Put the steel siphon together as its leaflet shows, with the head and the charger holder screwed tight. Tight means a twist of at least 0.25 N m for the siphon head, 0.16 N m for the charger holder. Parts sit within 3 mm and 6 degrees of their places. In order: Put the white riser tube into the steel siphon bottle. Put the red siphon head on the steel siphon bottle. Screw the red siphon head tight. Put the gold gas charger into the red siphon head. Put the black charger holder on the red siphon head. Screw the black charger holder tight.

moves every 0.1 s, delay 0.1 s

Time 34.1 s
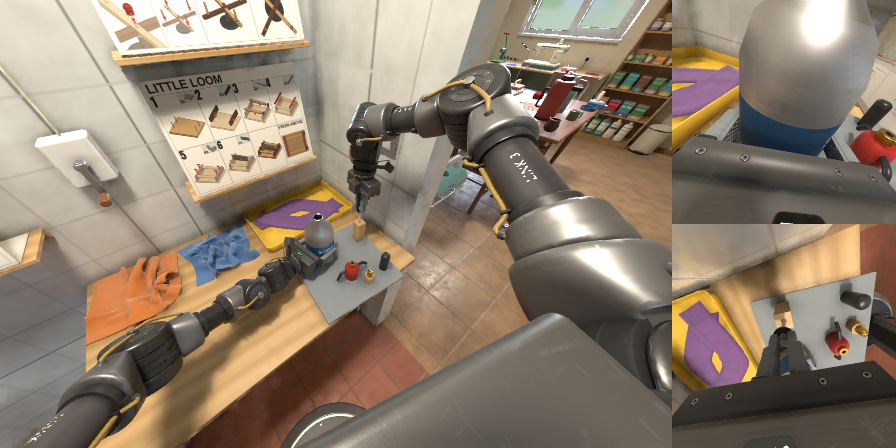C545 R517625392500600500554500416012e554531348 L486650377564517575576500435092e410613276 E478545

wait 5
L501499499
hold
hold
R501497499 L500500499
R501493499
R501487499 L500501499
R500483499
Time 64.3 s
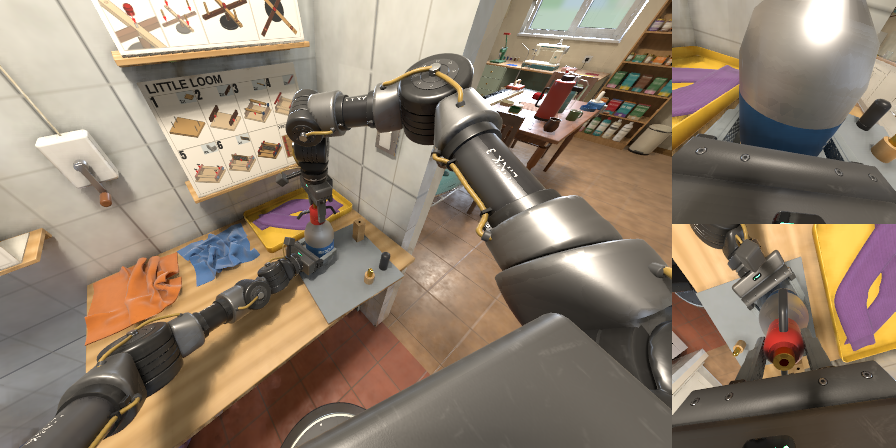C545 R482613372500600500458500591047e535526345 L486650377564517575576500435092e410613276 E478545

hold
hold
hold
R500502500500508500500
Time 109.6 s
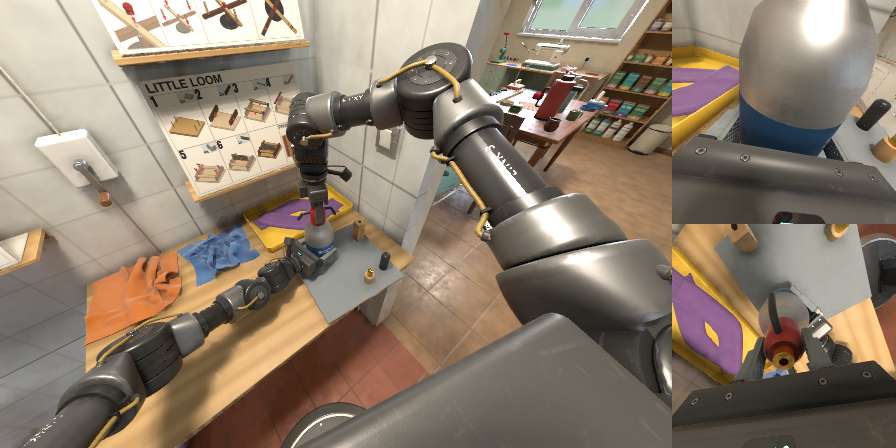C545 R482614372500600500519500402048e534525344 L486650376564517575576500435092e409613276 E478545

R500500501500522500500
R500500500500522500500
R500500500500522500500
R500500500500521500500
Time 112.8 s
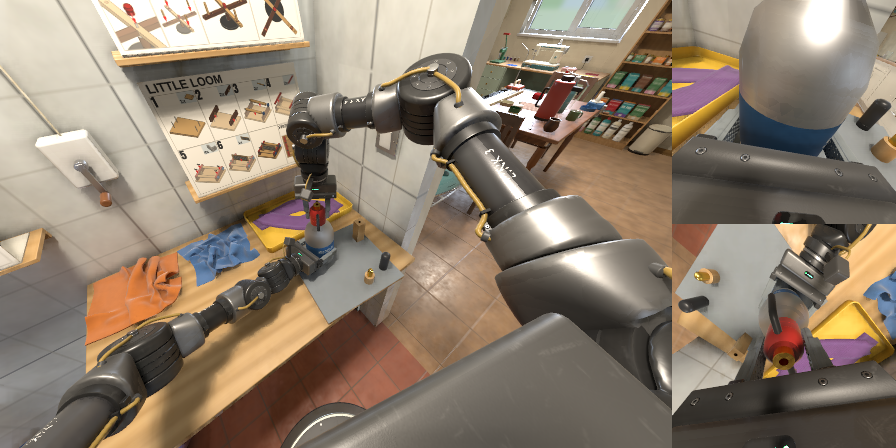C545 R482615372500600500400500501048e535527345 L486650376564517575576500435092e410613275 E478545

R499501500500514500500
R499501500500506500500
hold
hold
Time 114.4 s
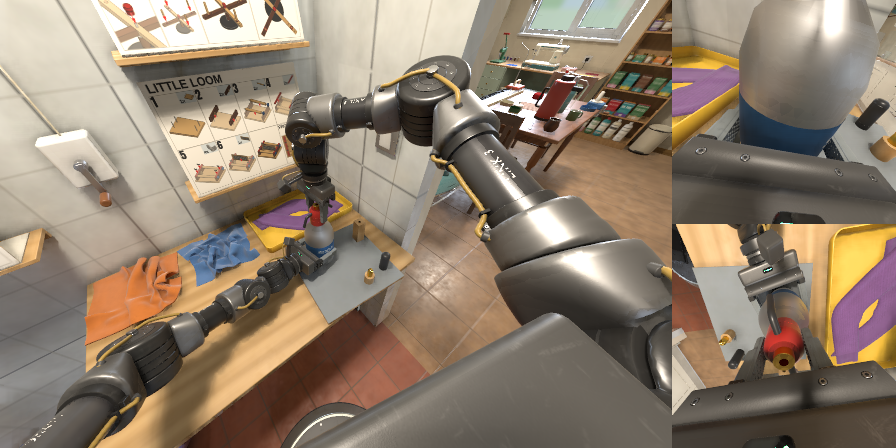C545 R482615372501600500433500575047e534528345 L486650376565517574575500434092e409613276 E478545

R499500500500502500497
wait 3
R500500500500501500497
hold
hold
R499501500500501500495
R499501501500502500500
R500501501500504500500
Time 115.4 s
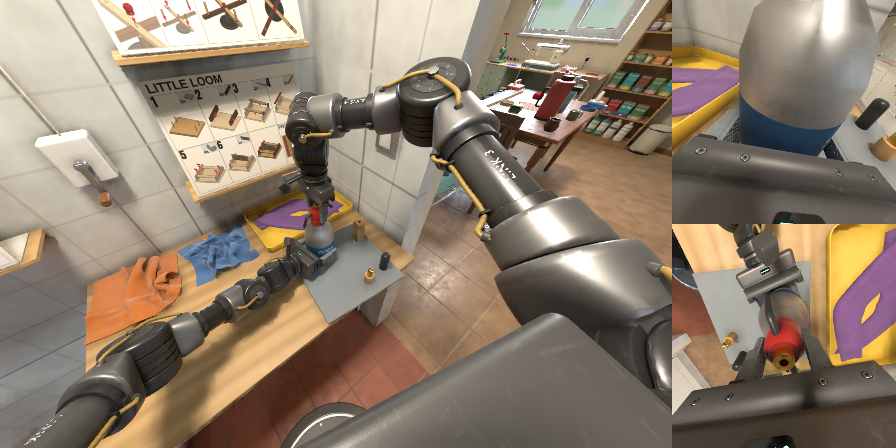C545 R482615372501600500436500577047e534528345 L486650376565517574575500434092e409613276 E478545

R500500501500505501500e500495499
R500500501500506501500
R499500500500506500500
R500500500500507500500
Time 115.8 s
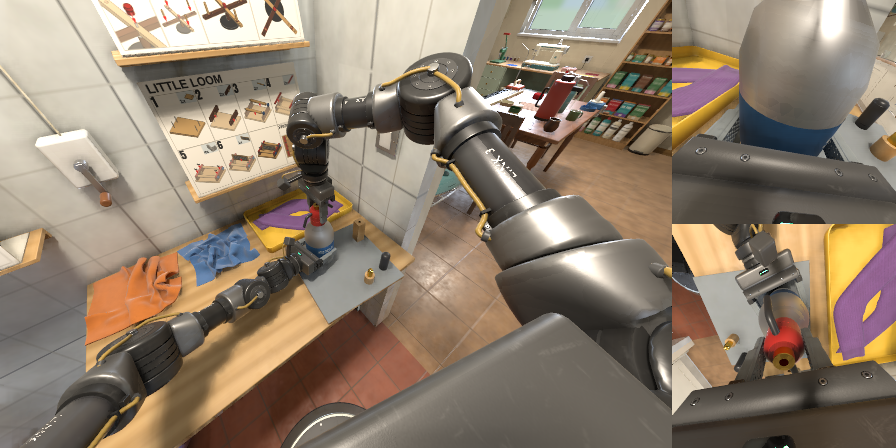C545 R482615372500600500439500579047e535527345 L486650376565517574575500434092e409613276 E478545

R500500500500507500500
hold
hold
hold
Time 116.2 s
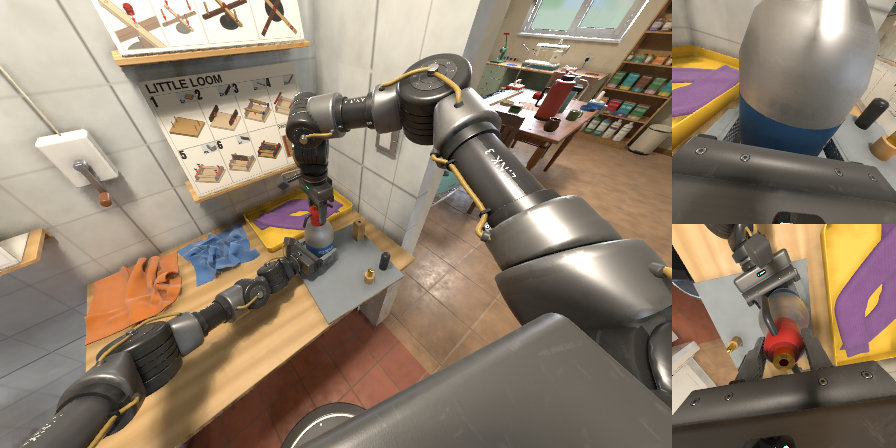C545 R482615372500600500443500582047e535527345 L486650376565517574575500434092e409613276 E478545

R500500500500502500514
R500499500500502500513e499496499
hold
hold
hold
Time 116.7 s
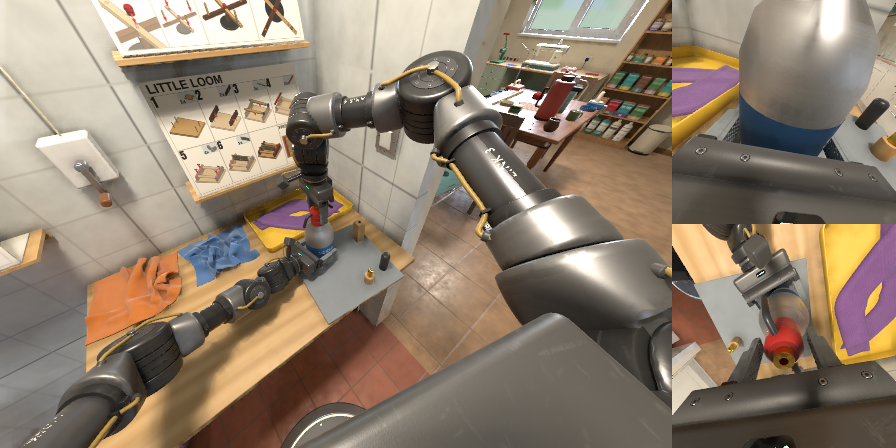C545 R482614372500600500444500583060e535526345 L486650376565517574575500434092e410613276 E478545

hold
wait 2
R500495501
R500490501
R499483500
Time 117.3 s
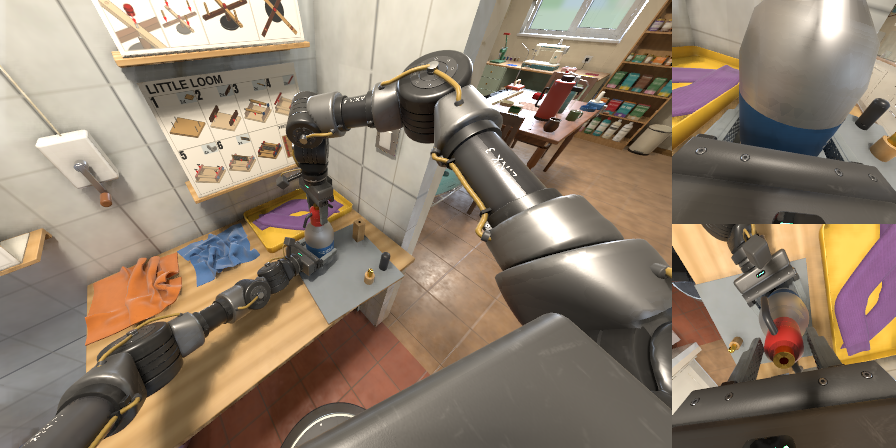C545 R482613372500600500444500583060e535525344 L486650376565517574575500434092e410613276 E478545

R500478499
R500471500
R502468500500498500500e500472489
R509469495500491500500e509469489
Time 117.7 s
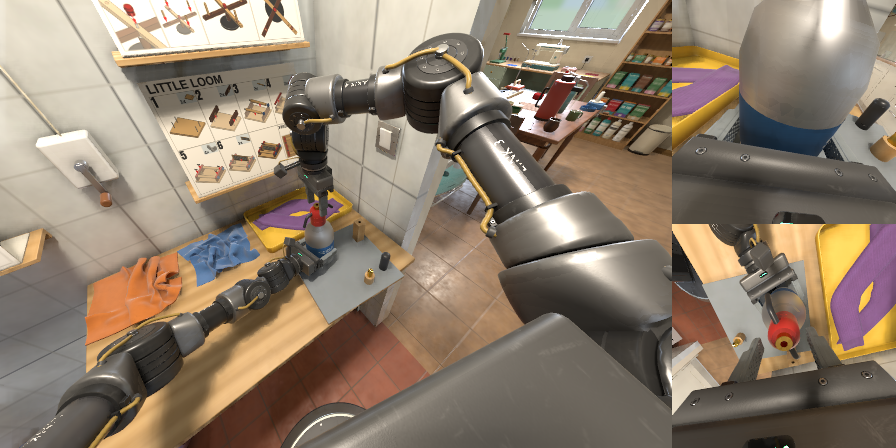C545 R482603372500600500444500583060e535519342 L486650376565517574575500434092e410613276 E478545

R518475489500484500500e521472492
R527484484499479500500
R531492482499478500495
R532500481499478500500
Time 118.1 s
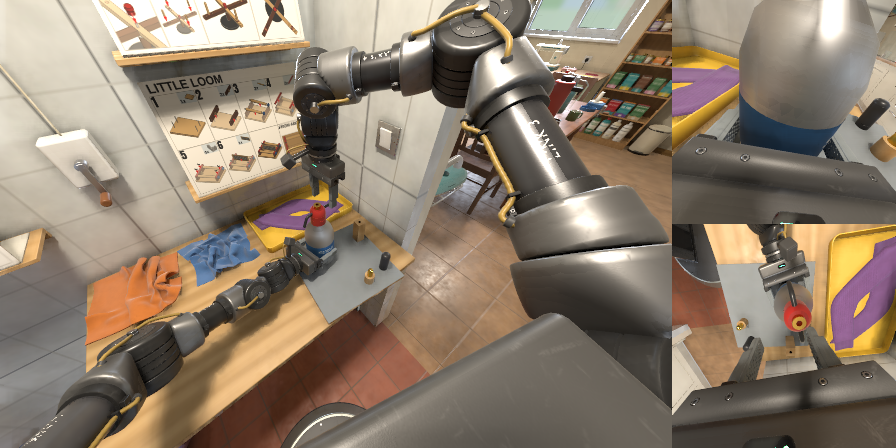C545 R489596367500600500428500570060e541511340 L486650376565517574575500434092e410613276 E478545

R531505480500478500500
R531509481500478500495
R530512481500477500500
R529515482499477500495
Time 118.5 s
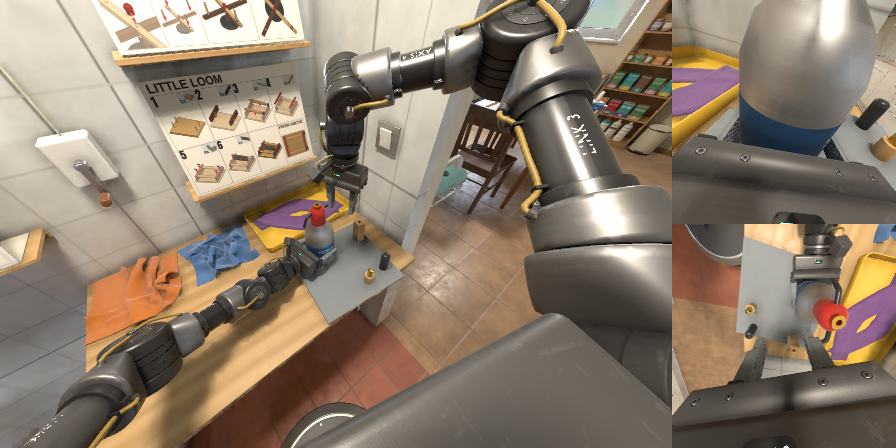C545 R503598359500600500409500542050e559509340 L486650376565517574575500434092e410613276 E478545

R527517482499478500500
R525520483500478500495e522504499
R524522484500478500500e519506500
R522525486500478499496
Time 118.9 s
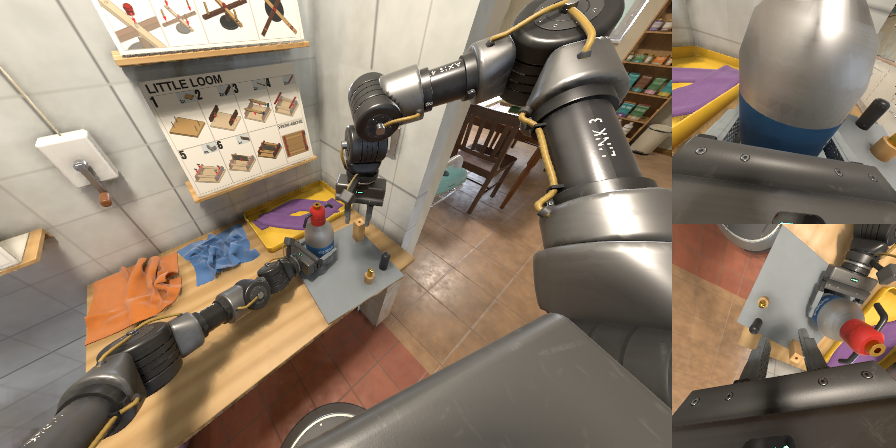C545 R511604353500600500401500517040e566510340 L486650376565517574575500434092e409613276 E478545

R520527488500478499500
R517530490500478500500e515526508
R515532491500478500500e515530509
R512535493500478500500e510529509
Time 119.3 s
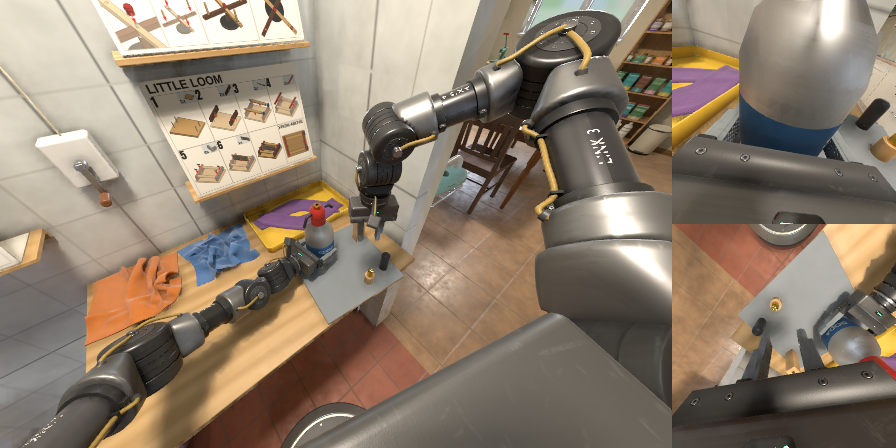C545 R519617348500600500401500484036e574519342 L486650376565517574575500434092e410613276 E478545

R510535494500478500500e504524507
R507535496500478500500e501525507
R504535496500478500500e503532508
R503533498500478500500
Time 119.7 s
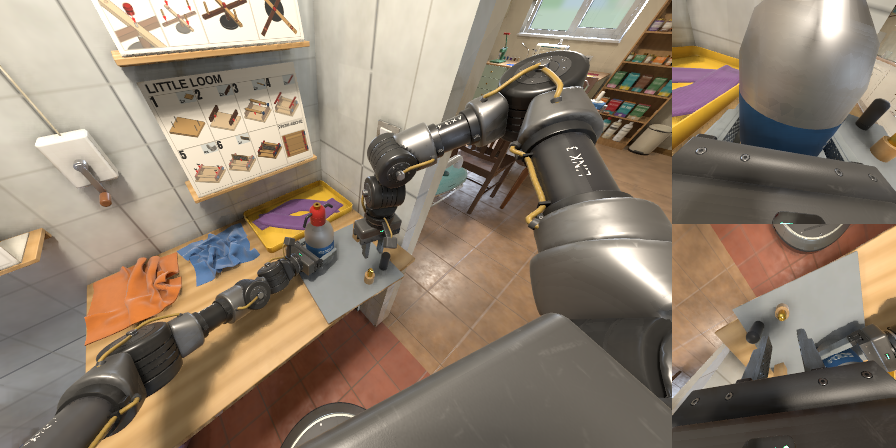C545 R523630346500600500410500456036e575529345 L486650376565517574576500434092e409613276 E478545

R501530499500478500500
R500525500500478500500
R500521499500478500500
R500516500500478500500e504518503
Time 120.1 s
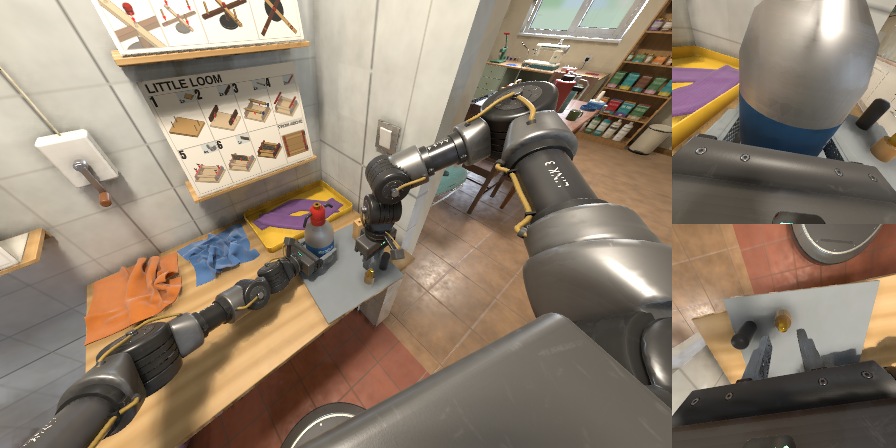C545 R523639346501600500425500434036e574536347 L486650376565517574576500435092e409613276 E478545

R501512500500479501500e504517501
R501507501500486501500e503511500
R500503500500494500500e500504500
hold
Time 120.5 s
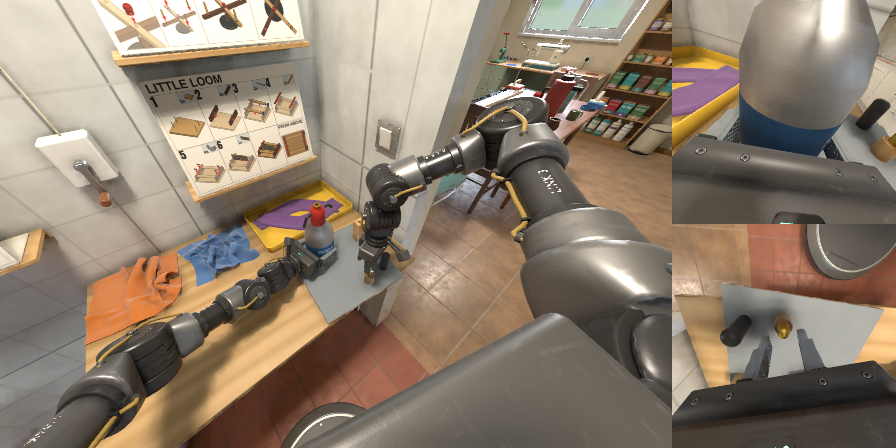C545 R523644346500600500442500418036e575542348 L486650376565517575576500435092e409613276 E478545

hold
hold
R501504501500500500497
R501507502
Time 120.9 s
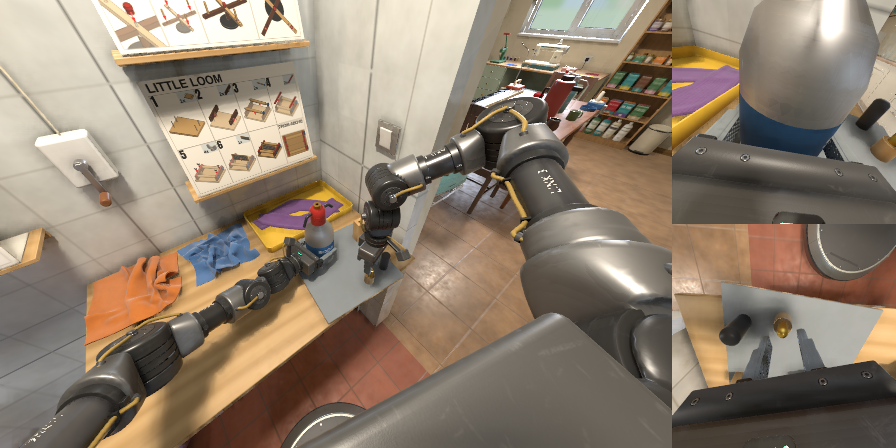C545 R523643346500600500442500418036e575542348 L486650376565517575576500435092e409613276 E478545

R501512502
R500514502
R500515500
R499514501
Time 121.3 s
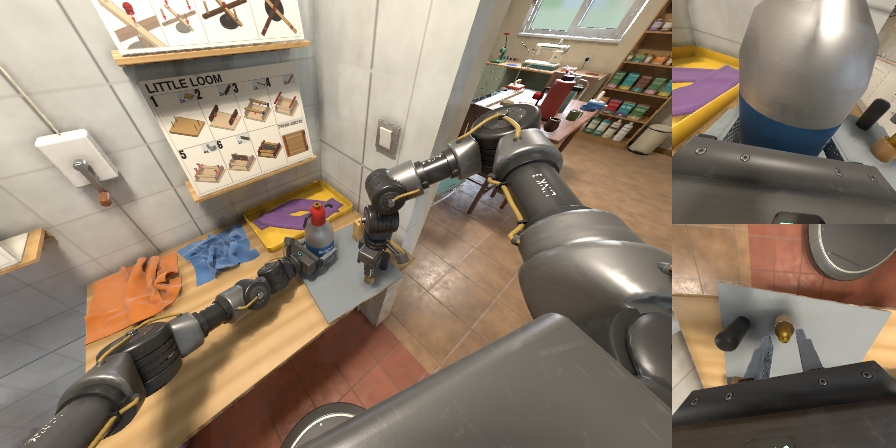C545 R523649346500600500442500418033e574546348 L486650376564517575576500435092e409613276 E478545

R499512500
R500509501
R500505501
R500503500
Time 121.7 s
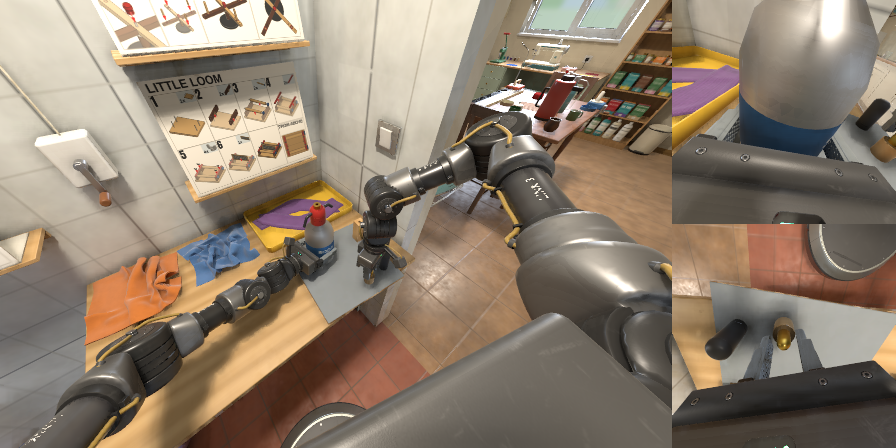C545 R523652346500600500442500418033e573548348 L486650376564517575576500435092e409613276 E478545

hold
R500501500
hold
R500500500500500500495
R500500500
hold
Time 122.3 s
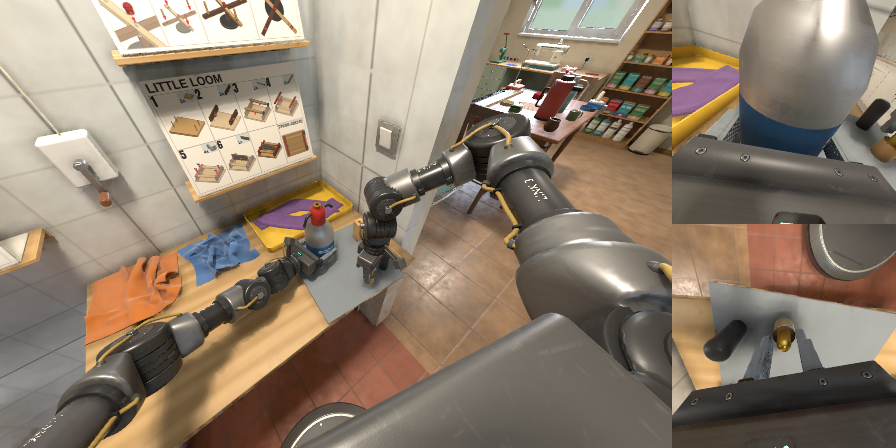C545 R523653346500600500442500418032e573549348 L486650376564517575576500435092e409613276 E478545

R500500501500500500495
hold
R500500500500500500495
hold
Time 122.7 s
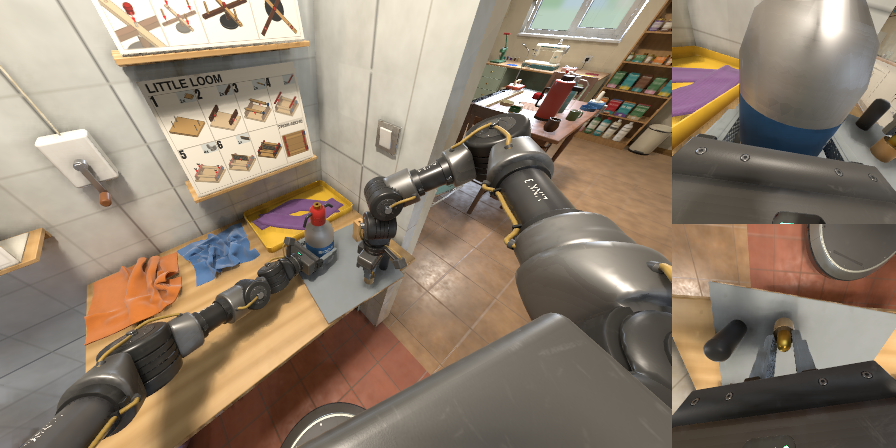C545 R523653346500600500442500418018e573549348 L486650376564517575576500435092e409613276 E478545

R500500500500500500495
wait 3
R500500500500500500495
hold
hold
R500496500
R500490500
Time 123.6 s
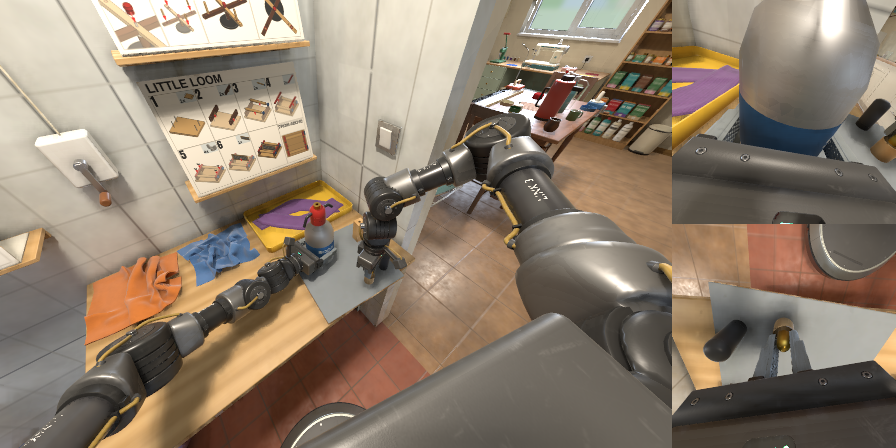C545 R523653346500600500442500418016e573549348 L486650376564517575576500435092e409613276 E478545

R500481500
R500475500
R500469501
R501464500499499500500e504472495
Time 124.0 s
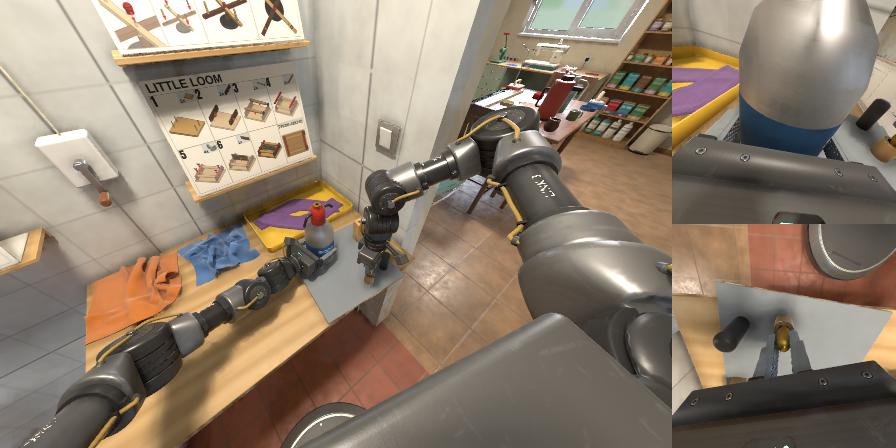C545 R523645346500600501442500418016e575543348 L486650376564517575576500435092e409613276 E478545

R500460501499494500500
R498459501500489500500
R496459502500485500500
R495459503500484500500
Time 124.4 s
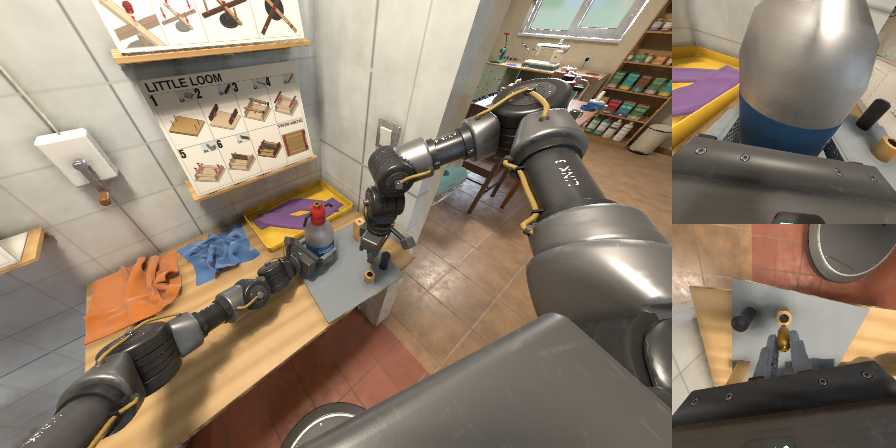C545 R523630346500600500450500413016e577531345 L486649376564517575576500435092e409613276 E478545

R494461504499484499500
R493461505500484499500
R491462507500484500500
R489463509500484500500e493473493
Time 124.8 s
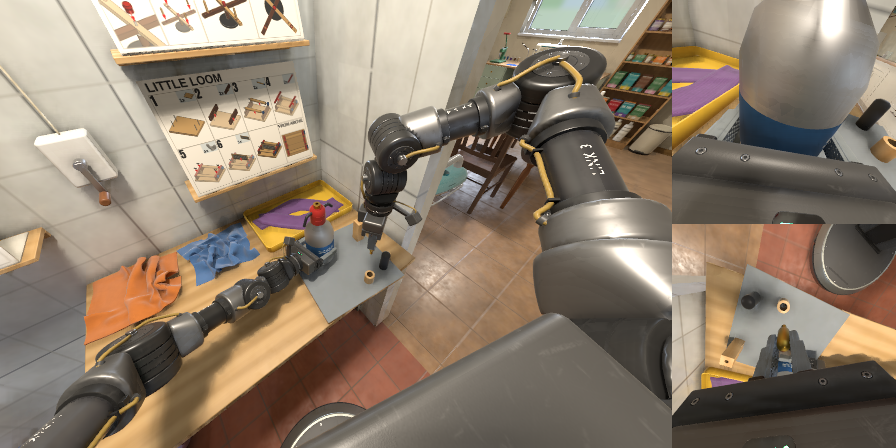C545 R520614348500600500470501405016e577521342 L486649376564517575576500435092e409613276 E478545

R485464510499484500500
R482465511500484500500
R479468513500484500500
R477471516500484500500
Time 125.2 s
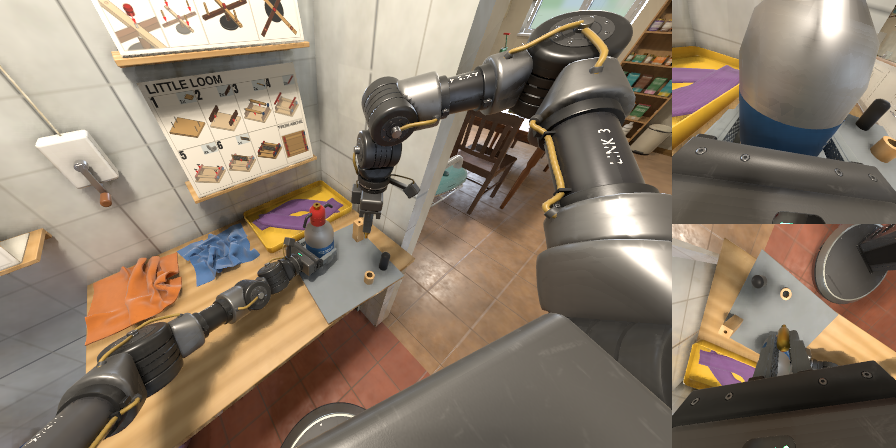C545 R515601351500600500491500400016e571513340 L486650376564517575576500435092e410613276 E478545

R474475517500484500500e470476492
R472478518500485500500e466475491
R469482519501485500500
R467485520500484500500
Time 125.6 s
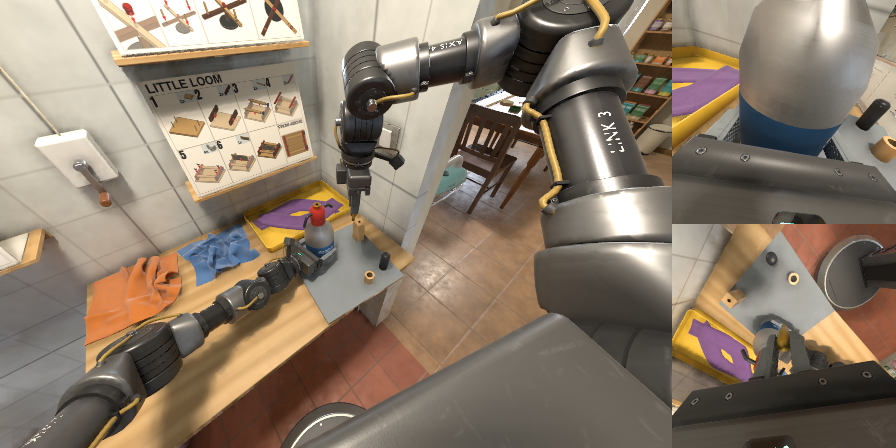C545 R505592358500600500512500401016e559504337 L486650376564517575576500435092e410613276 E478545

R466490522500484500500
R466494522500484500500
R468498521501484500500
R472502518501484500500
